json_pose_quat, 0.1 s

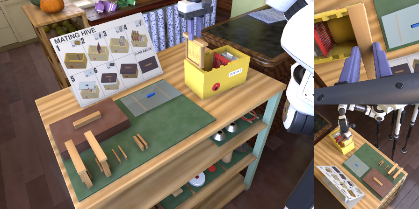R 673 43 262, 0 1 -100, -1 100 1, 21. Base. Camera 39 479 594, 71 -29 -64, -45 -89 -9
{"arm": {"position": [0.673, 0.043, 0.262], "rotation": [0.002, 0.006, -1.000, -0.003], "gripper": 0.021}, "base": [0.000, 0.000, 0.000]}

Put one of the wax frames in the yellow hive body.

{"arm": {"position": [0.687, 0.007, 0.257], "rotation": [0.000, 0.002, -1.000, 0.001], "gripper": 0.000}}
